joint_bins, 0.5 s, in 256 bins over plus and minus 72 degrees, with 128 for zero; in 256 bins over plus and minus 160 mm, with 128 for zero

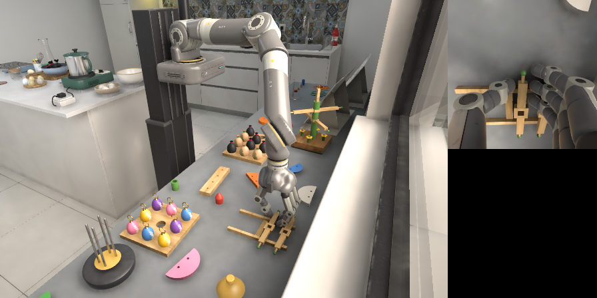R joints 8 82 -44 70 -101 -56 129, 622 -362 828, 5 -3 -100, 100 1 5, 24, tips 0 -24 176, 30 23 178, 0 23 178, -30 23 178. Torso joints 922. Base. Camera 840 -1044 1451, -45 76 -48, 87 49 -3

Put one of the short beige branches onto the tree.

128 128 128 128 128 128 128 14 128 134 128 128 120 128 128 120 128 128 120 128 128 128 128 128
